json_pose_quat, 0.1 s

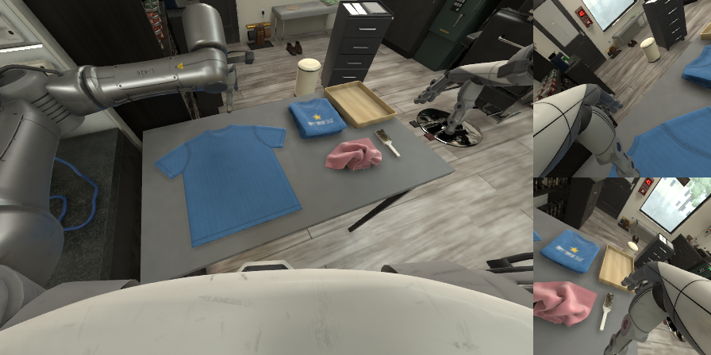R 492 -461 213, 0 0 -100, 100 0 0, 104, tips 9 -10 133, 25 112 135, 7 113 135, -11 113 131. L 670 79 162, 0 0 -100, -100 0 0, 104, tips 9 10 133, 25 -112 135, 6 -113 135, -11 -113 131. Base. Camera 124 -5 513, 54 -3 -84, -5 -100 0
{"right": {"position": [0.492, -0.461, 0.213], "rotation": [0.001, -0.707, -0.707, 0.000], "gripper": 0.104, "thumb": [0.009, -0.010, 0.133], "index": [0.025, 0.112, 0.135], "middle": [0.007, 0.113, 0.135], "ring": [-0.011, 0.113, 0.131]}, "left": {"position": [0.670, 0.079, 0.162], "rotation": [0.000, 0.707, -0.707, -0.001], "gripper": 0.104, "thumb": [0.009, 0.010, 0.133], "index": [0.025, -0.112, 0.135], "middle": [0.006, -0.113, 0.135], "ring": [-0.011, -0.113, 0.131]}, "base": [0.000, 0.000, 0.000]}

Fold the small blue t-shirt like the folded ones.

{"right": {"position": [0.493, -0.461, 0.213]}}
